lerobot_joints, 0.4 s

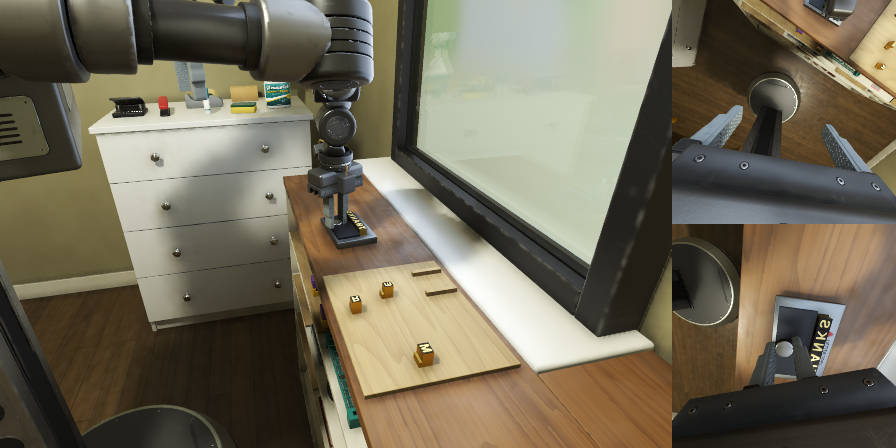R joints 85 11 -106 78 -72 -1 59, 555 -103 38, 0 1 -100, 99 15 0, 23. L joints 137 -5 -100 120 -51 32 -138, 314 -34 323, 0 0 -100, 0 -100 0, 110. Torso joints 800. Camera 171 -784 424, 44 78 -45, 87 -50 -2
{"right_j1.pos": 85.2, "right_j2.pos": 10.6, "right_j3.pos": -106.2, "right_j4.pos": 77.7, "right_j5.pos": -71.7, "right_j6.pos": -0.5, "right_j7.pos": 58.9, "right_grip.pos": 21, "left_j1.pos": 136.8, "left_j2.pos": -5.1, "left_j3.pos": -100.4, "left_j4.pos": 120.4, "left_j5.pos": -51.4, "left_j6.pos": 32.1, "left_j7.pos": -137.5, "left_grip.pos": 100, "t1.pos": 800.2}

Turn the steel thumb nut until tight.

{"right_j1.pos": 83.9, "right_j2.pos": 10.5, "right_j3.pos": -105.7, "right_j4.pos": 76.6, "right_j5.pos": -72.3, "right_j6.pos": -1.9, "right_j7.pos": 110.2, "right_grip.pos": 13, "left_j1.pos": 136.1, "left_j2.pos": -5.6, "left_j3.pos": -100.9, "left_j4.pos": 120.6, "left_j5.pos": -51.3, "left_j6.pos": 31.1, "left_j7.pos": -137.3, "left_grip.pos": 100, "t1.pos": 807.5}
